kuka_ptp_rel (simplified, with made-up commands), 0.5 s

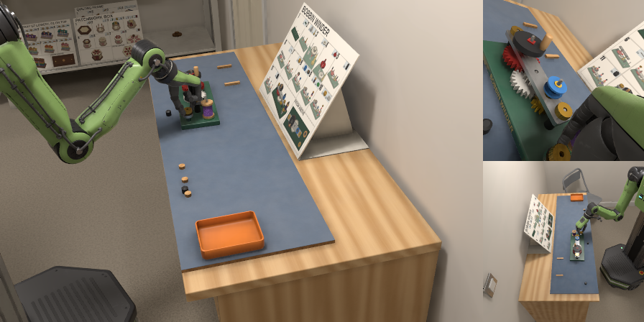R joints 14 -5 115 -93 -10, 520 -123 63, 0 -2 -100, 99 16 0, 9, tips 13 30 124, 17 63 125, 7 45 69, -10 41 62. Torso joints 700. Base. Camera -99 -1353 780, 45 70 -55, 82 -57 -6

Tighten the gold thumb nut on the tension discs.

PTP_REL {A1 0.01, A2 0.02, A3 -0.05, A4 0.02, A5 0.01}
GRIP(15.7)
SET_thumb({thumb_x -8.1, thumb_y -14.8, thumb_z 3.1})
SET_index({index_x 2.7, index_y 14.0, index_z 3.1})
